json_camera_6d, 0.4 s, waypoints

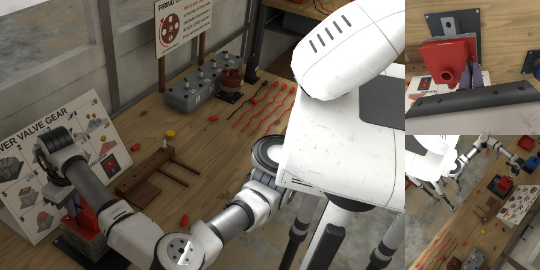R -328 190 941, -6 76 64, -44 56 -70, 4. Base. Camera 957, 5 -76 -64
{"arm": {"position": [-0.328, 0.190, 0.941], "rotation": [0.898, 0.321, -0.300, -0.436, 0.562, -0.703], "gripper": 0.004}, "base": [0.000, 0.000, 0.000]}

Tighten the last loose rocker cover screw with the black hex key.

{"arm": {"position": [-0.327, 0.187, 0.938], "rotation": [0.901, 0.317, -0.297, -0.431, 0.564, -0.705], "gripper": 0.000}, "base": [0.000, 0.000, 0.000]}
